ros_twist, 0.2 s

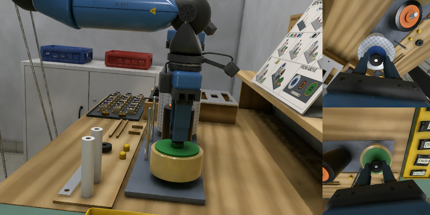R 536 -282 115, 0 0 -100, 17 -99 0, 33. L 536 -5 190, 1 0 -100, -87 -50 0, 44. Base. Camera 525 -860 303, -5 97 -24, 99 7 8

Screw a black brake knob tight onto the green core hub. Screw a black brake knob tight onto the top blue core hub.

right_twist: {linear: {x: 0.000, y: 0.000, z: 0.000}, angular: {x: 0.00, y: 0.00, z: -0.02}}
right_gripper: {position: 0.044}
left_twist: {linear: {x: -0.001, y: -0.001, z: 0.000}, angular: {x: 0.00, y: 0.00, z: 0.00}}
left_gripper: {position: 0.004}
cmd_vel: {linear: {x: 0.000, y: 0.000}, angular: {z: 0.00}}
